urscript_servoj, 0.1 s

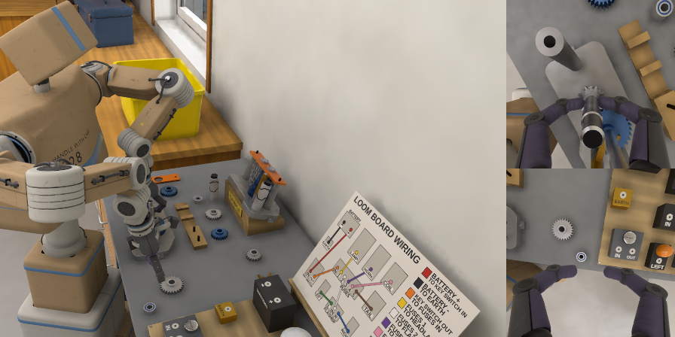R joints 113 37 -116 125 -63 -1 -128, 359 -219 1022, 16 11 -98, 57 -82 0, 36, tips 0 -27 130, 0 26 131. L joints 101 -11 -125 121 -65 1 41, 219 153 919, -1 28 -96, 100 7 1, 18, tips 0 19 131, 0 -16 130. Torso joints 589. Base. Camera 639 -1083 1865, -6 86 -51, 99 11 7
servoj([1.9774, 0.6416, -2.0304, 2.1882, -1.0944, -0.0190, -2.2382]) # right
rq_move(182) # right
set_thumb([0.000, -0.027, 0.130]) # right
set_index([0.000, 0.026, 0.131]) # right
servoj([1.7606, -0.1900, -2.1864, 2.1178, -1.1372, 0.0126, 0.7135]) # left
rq_move(219) # left
set_thumb([0.000, 0.019, 0.131]) # left
set_index([0.000, -0.016, 0.130]) # left
set_torso([0.589])
set_base([0.000, 0.000, 0.0000])

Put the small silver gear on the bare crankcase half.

servoj([1.7599, -0.1890, -2.1871, 2.1185, -1.1368, 0.0094, 0.7134]) # left
rq_move(249) # left
set_thumb([0.000, 0.007, 0.124]) # left
set_index([0.000, 0.001, 0.121]) # left
set_base([0.000, 0.000, -0.0001])
